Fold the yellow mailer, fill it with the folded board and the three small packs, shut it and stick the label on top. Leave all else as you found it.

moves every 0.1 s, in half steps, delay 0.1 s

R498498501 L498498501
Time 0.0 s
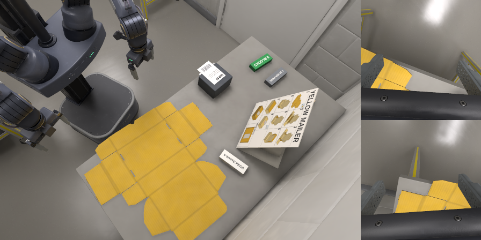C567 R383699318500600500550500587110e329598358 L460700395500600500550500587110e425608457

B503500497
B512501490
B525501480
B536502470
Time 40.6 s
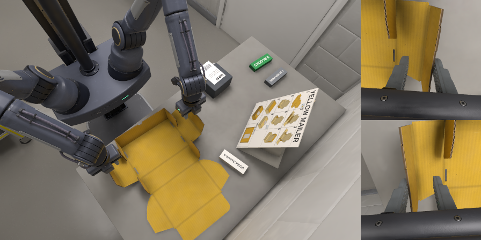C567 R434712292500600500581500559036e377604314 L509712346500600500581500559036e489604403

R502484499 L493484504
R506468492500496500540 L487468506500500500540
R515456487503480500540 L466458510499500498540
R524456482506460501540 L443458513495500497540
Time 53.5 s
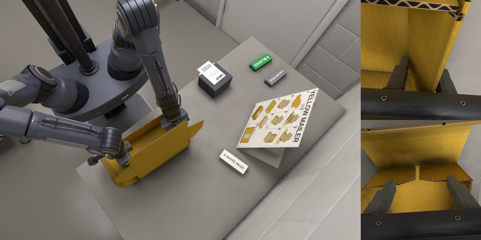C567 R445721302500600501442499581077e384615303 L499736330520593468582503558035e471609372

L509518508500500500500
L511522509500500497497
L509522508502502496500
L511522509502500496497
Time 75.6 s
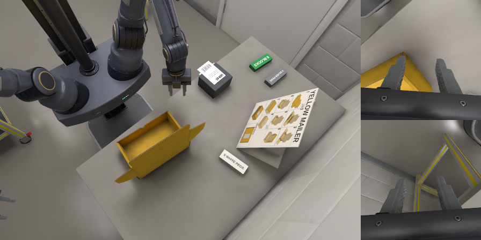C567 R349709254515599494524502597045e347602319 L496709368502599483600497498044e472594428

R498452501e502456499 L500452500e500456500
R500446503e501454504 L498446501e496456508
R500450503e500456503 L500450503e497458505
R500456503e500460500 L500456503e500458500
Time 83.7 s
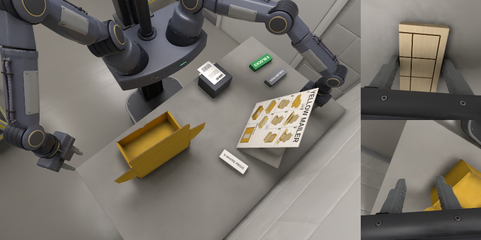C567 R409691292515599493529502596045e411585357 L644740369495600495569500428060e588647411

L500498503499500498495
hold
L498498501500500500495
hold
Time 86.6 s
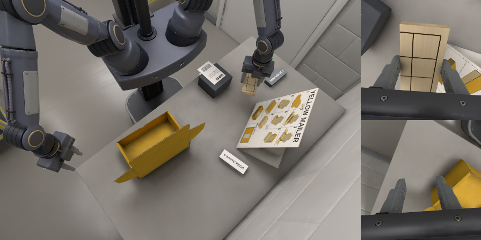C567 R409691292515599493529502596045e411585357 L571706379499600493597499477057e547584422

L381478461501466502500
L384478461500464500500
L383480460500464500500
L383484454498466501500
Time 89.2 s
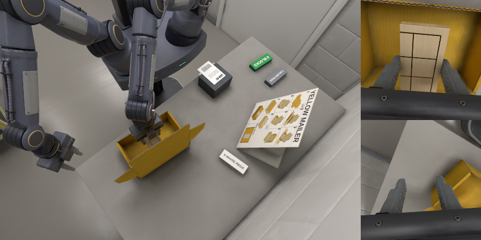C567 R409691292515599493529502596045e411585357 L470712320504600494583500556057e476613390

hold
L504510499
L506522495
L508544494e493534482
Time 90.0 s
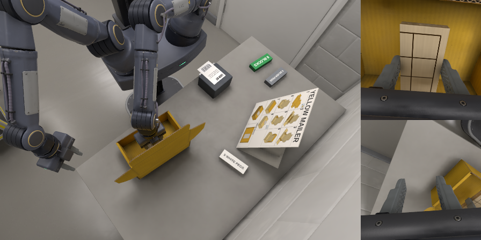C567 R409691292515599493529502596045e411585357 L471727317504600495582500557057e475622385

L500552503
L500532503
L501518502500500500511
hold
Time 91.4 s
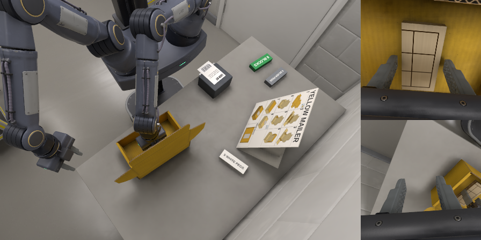C567 R409691292515599493529502596045e411585357 L471734318504600495583500556068e475628383

L504408517499496498500
L514406533499492498495
L539426553500484500500
L566450567500474500500e508432548
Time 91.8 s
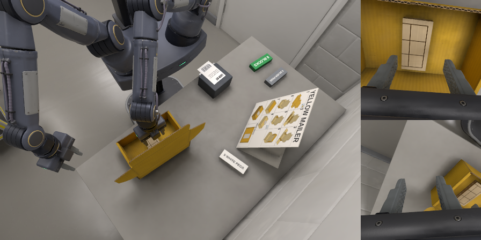C567 R409691292515599493529502596045e411585357 L473715322504600494580500560068e476615390

L587472579500466497500e510442544
L596484584502464496500e518448540
L605492585500462497500e524456532
L609496584500460497500
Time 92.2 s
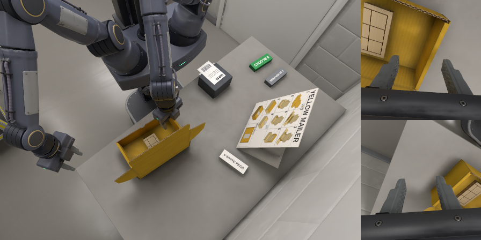C567 R409691292515599493529502596045e411585357 L492710339507600495563499578063e479601399

L611500580500460497500
L611502574502462496500
L614504571501460494500
L613504567499460496500
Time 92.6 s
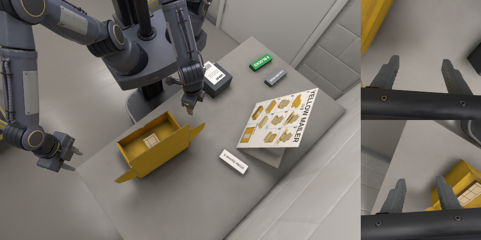C567 R409691292515599493529502596045e411585357 L516710355510599498538498593063e487593403

L616504564500460497500
L621504561500460497500
L621502558500460497500
L620502556499460496500
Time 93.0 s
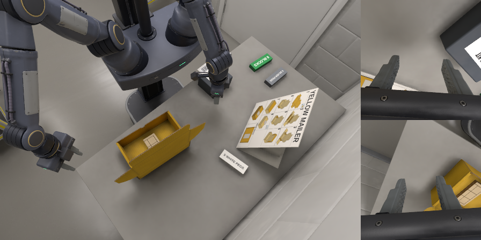C567 R409691292515599493529502596045e411585357 L541711369512599501508498600063e499590402

L620504556501458494500e560510478
L620504556502460496500e563516476
L623504557500460497500e571516479
L620504556499460496500
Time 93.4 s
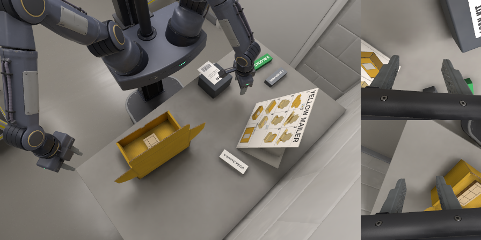C567 R409691292515599493529502596045e411585357 L567712380513599505478498597063e514591398

L621504558499460496500
L619504555499462496500
L614504553500464497500
L606504552500468497500
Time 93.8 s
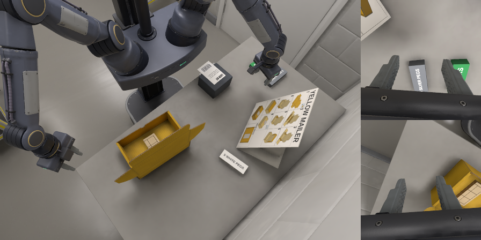C567 R409691292515599493529502596045e411585357 L596713393513599509447499585063e536598395

L580502540500476497500
L550502526499484498500
L523500512499492498500
L507500505
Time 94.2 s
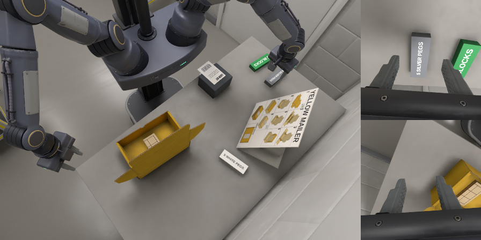C567 R409691292515599493529502596045e411585357 L608714399513599511437500577063e544601395

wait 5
L498500501
hold
hold
hold
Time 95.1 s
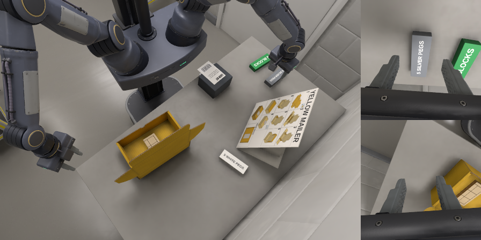C567 R409691292515599493529502596045e411585357 L608714399513599511436500577063e545601395

L506508508
L516522516
L526540525
L535554533500498500500
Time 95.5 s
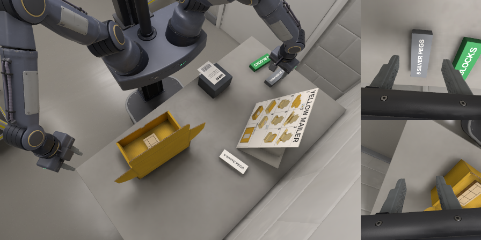C567 R409691292515599493529502596045e411585357 L611717401513599511436500577063e547603395

L537562532
L532562528
L518556519
L509548511
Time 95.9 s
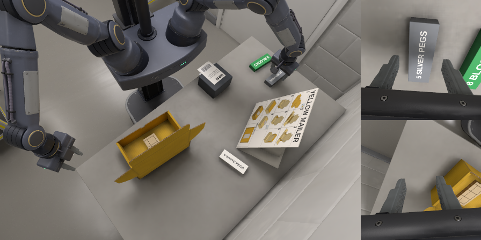C567 R409691292515599493529502596045e411585357 L618730407513598511436500577063e559611396

L504536505
L501522502
hold
L498502501
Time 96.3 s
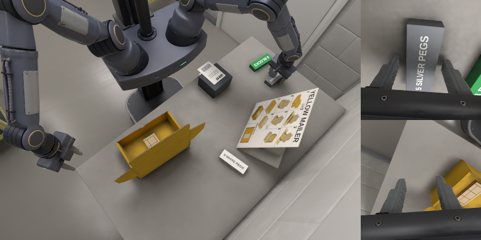C567 R409691292515599493529502596045e411585357 L619738408513598511436500577063e564617395

hold
L498500501500500500495
hold
hold
L501498502
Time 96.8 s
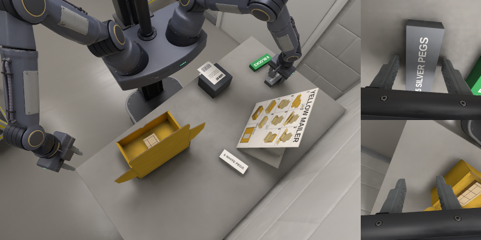C567 R409691292515599493529502596045e411585357 L618738408513598511436500577059e564617395

L501498502500500500495
hold
L498500501500500500495
hold
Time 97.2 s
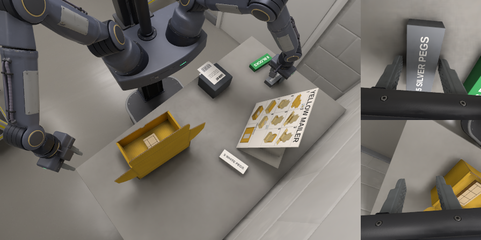C567 R409691292515599493529502596045e411585357 L619738408513598512436500577048e564617395

L500500503500500500495
hold
L500498503497500500495
L498498501
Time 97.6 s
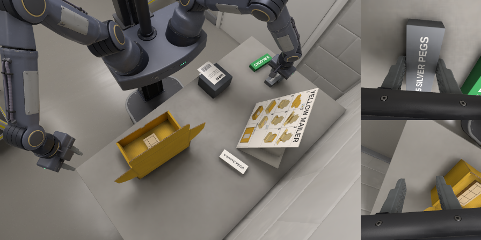C567 R409691292515599493529502596045e411585357 L619738408513598512436500577041e564618395

L498498501500500500500
hold
L501500502500500500495
hold
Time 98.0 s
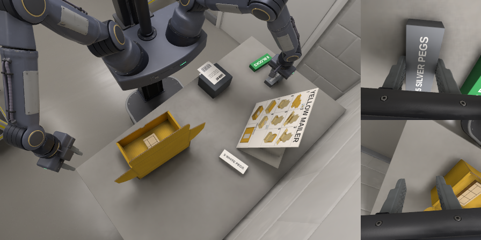C567 R409691292515599493529502596045e411585357 L619738408513598511436500577041e564617395

hold
L498498501
hold
L498492501
L500482503
L496466498e481482495
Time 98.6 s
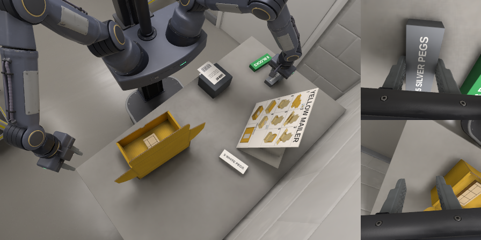C567 R409691292515599493529502596045e411585357 L618737408513599511436500577041e564617396

L488452495500504500500e468470496
L466444484500510500500
L440450472500520500500
L420458457500528500500
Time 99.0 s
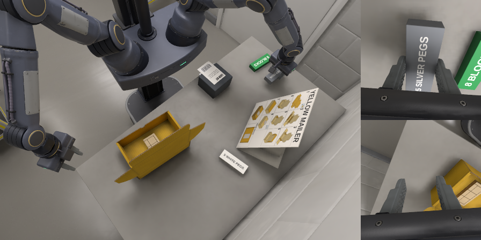C567 R409691292515599493529502596045e411585357 L613727405514599510440500580041e558610396

L404464447500532500500
L397466445500534500500
L394468445501534502500
L395468447501534502500
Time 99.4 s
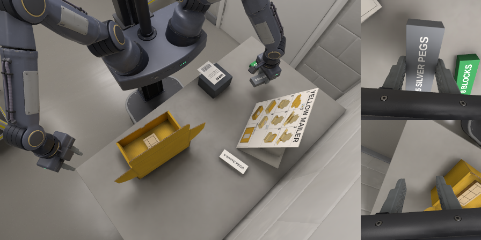C567 R409691292515599493529502596045e411585357 L593719393516598506461501592041e541599396

L394468445500534500500
L394468445500534500500
L393470443500534500500
L393474446500534500500
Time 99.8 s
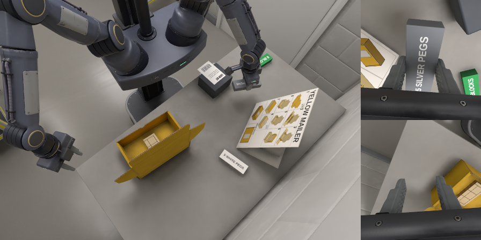C567 R409691292515599493529502596045e411585357 L570712381518598502486500599041e520592398

L394478448498534501500
L391482448500534503500e421496521
L388484450501532502500e420502520
L389486452500532500500e430502522
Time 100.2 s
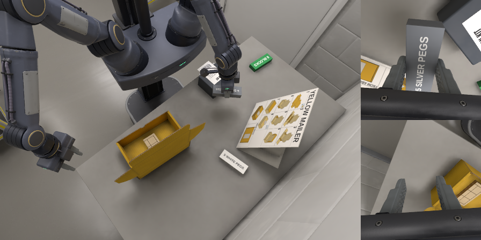C567 R409691292515599493529502596045e411585357 L543708368517598498514500599041e497589404

L388486450498532501500e438504523
L390486449498532501500
L388486447498534501500
L389486444500534500500
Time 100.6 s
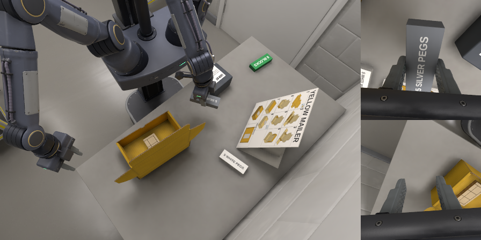C567 R409691292515599493529502596045e411585357 L522705358517598494535500594041e487590408

L389488442500536500500
L392488439498536501500
L395490439498536501500
L399496438501534502500
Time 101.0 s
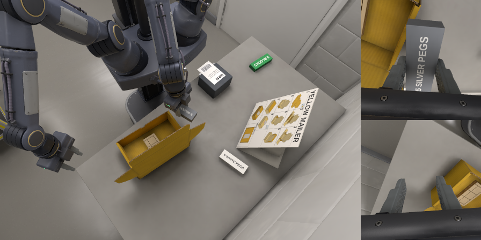C567 R409691292515599493529502596045e411585357 L495703342514598489561500579041e476595409

L404506432500534500500e470542470
L412520425498532501500e473554458
L422530425498528501500
L441530435498522501500
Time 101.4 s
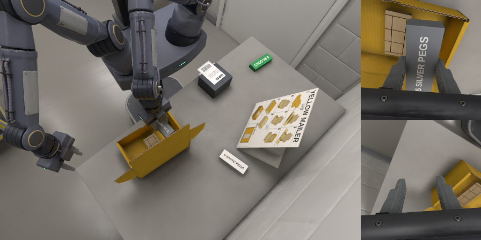C567 R409691292515599493529502596045e411585357 L478706329512598487576499565041e472603403

L460524452498516501500
L480514475498508501500
L492504491
hold
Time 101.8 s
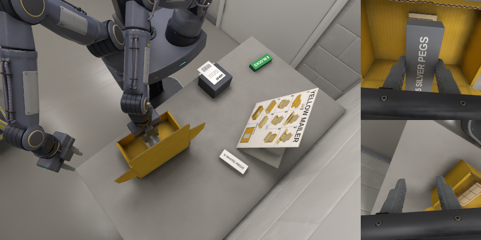C567 R409691292515599493529502596045e411585357 L470711320510598486582500557041e470612395

hold
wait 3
L503496503
hold
hold
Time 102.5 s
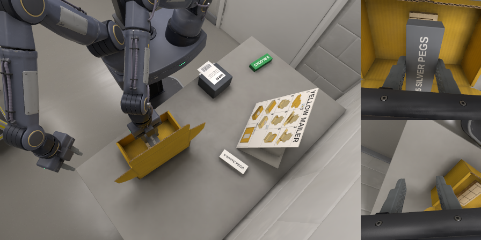C567 R409691292515599493529502596045e411585357 L470710320510598486582500557041e470612395

hold
L503508500
L505520496
L508536494
L506550492
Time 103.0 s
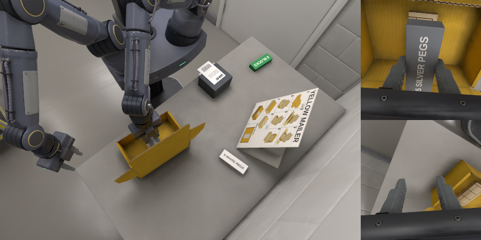C567 R409691292515599493529502596045e411585357 L471713319510598486582500557041e470613394

L505562496
L503566500
L500556503
L500544503
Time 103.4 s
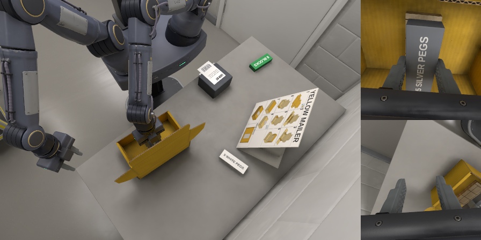C567 R409691292515599493529502596045e411585357 L472725317510598486582500557041e470621389

L500526503
L501514504500500500512
L501504502
hold
